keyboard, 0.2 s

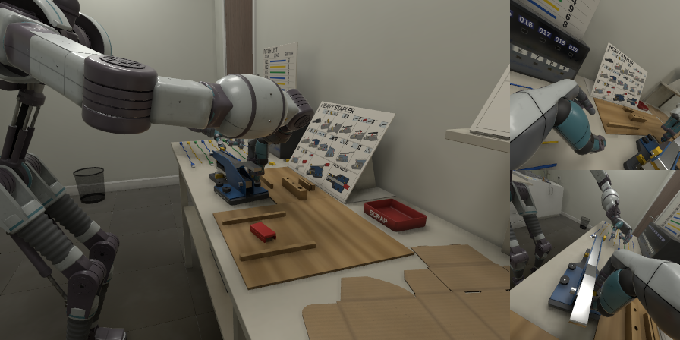R -1 307 944, -18 98 -2, -38 -5 92, 3, tips 21 41 153, 24 72 155, 9 56 79. L -96 301 1308, 28 44 -85, -95 0 -31, 34, tips 21 -20 153, 21 -95 154, 9 -55 93. Camera 385, 0 30 96, 100 0 0

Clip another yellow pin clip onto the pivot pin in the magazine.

R> x3
